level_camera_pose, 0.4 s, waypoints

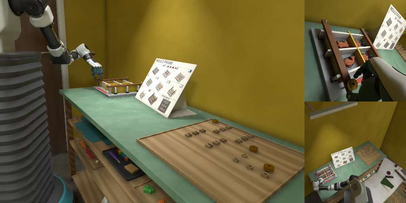R -403 249 1496, 0 100 0, 95 0 -31, 22, tips 15 22 124, 15 72 125, 7 45 69, -10 41 60, -22 40 55. Base. Camera 1126, 1 27 96, 100 -5 0
R399562624500600500595500469022t500500500i500500500m500500500r500500500l500500500 B500500500

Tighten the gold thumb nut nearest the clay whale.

R399562624500600500582500557021i500499500m499499506r500500503l501499504
